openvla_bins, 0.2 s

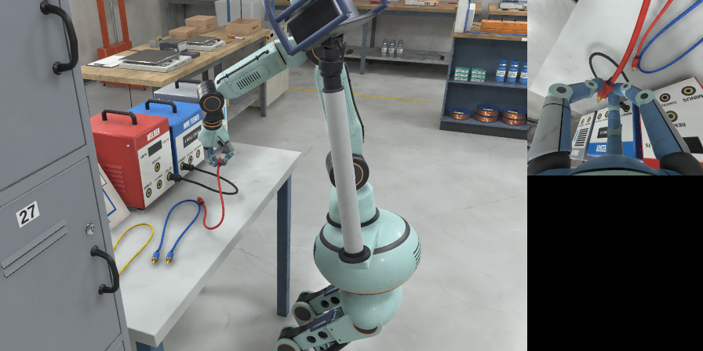R -156 -44 1589, -1 73 68, -100 -3 2, 8, tips 0 -26 145, 4 1 146, -5 1 147. Base. Camera 1696, -1 -89 -45

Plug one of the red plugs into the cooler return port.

127 84 123 127 117 139 66 128 128 128 128 128 127 128 128 127 128 128 128
